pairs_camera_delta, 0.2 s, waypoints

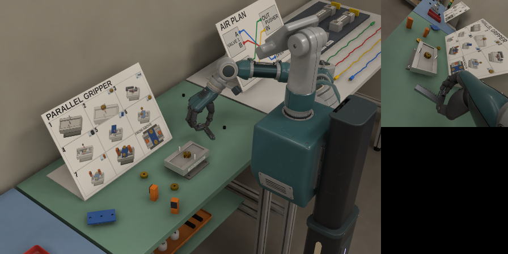R 38 -9 1882, 0 81 59, -90 26 -36, 30, tips 15 23 124, 24 68 126, 7 68 125, -10 42 56, -22 41 51. Base. Camera 1162, 0 -81 -59

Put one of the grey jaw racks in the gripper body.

position x=+0 y=+1 z=-36 rotation rx=-0.5 ry=+15.3 rz=+10.4 grip=-14 thumb thumb_x=+2 thumb_y=+21 thumb_z=-5 index index_x=-1 index_y=-11 index_z=-3 middle middle_x=-1 middle_y=-10 middle_z=-3 ring ring_x=+0 ring_y=+0 ring_z=+0 little little_x=+0 little_y=+0 little_z=+0 | base forward=-1 left=+0 turn_left=+0.0
